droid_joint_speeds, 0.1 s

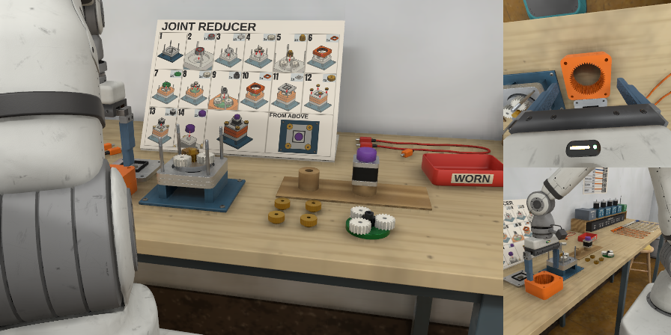R joints -27 16 118 0 46 27, 451 201 76, 0 0 -100, 1 100 0, 110. Torso joints 405. Base. Camera -222 -220 334, 91 21 -35, 22 -97 -1

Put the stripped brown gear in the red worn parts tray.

[-0.01, -0.06, -0.04, 0.00, 0.10, -0.03, 0.00, 0.001, 0.000, 0.000, 0.00]
